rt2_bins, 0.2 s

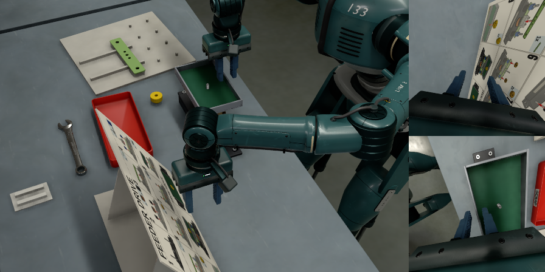R 344 -130 149, -1 0 -100, 100 -8 -1, 25. L 584 222 151, 0 -1 -100, 100 -8 0, 50. Base. Camera 933 973 1128, -31 -65 -69, -90 44 -2

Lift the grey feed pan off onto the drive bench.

0 128 128 120 128 128 128 196 128 128 128 128 128 128 138 128 128 128
